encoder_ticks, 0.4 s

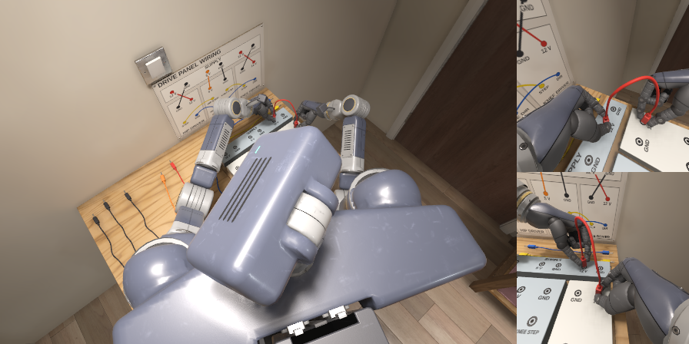R joints 31 27 -6 84 46 -86 -13, 540 -256 58, -1 53 -85, 100 9 4, 0, tips 16 36 124, 16 58 126, 6 45 62, -10 43 56, -22 42 50. L joints -15 54 -27 46 47 -55 14, 595 -180 71, -26 -51 -82, -90 43 2, 0, tips 15 -36 124, 17 -58 126, 7 -44 67, -10 -40 59, -21 -40 54. Torso joints 552. Base. Camera -44 61 957, 44 -12 -89, -32 -95 -3
2403,2355,1981,3007,2570,1074,1904,0,16,36,124,16,58,126,6,45,62,-10,43,56,-22,42,50,1876,2665,1746,2573,2588,1418,2206,0,15,-36,124,17,-58,126,7,-44,67,-10,-40,59,-21,-40,54,552,0,0,2048

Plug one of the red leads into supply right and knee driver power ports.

2403,2356,1981,3008,2570,1071,1905,7,17,31,123,16,63,125,6,45,63,-10,43,56,-22,42,50,1876,2664,1745,2573,2587,1419,2206,0,17,-53,118,19,-41,119,7,-44,63,-10,-42,57,-21,-41,51,552,0,0,2048
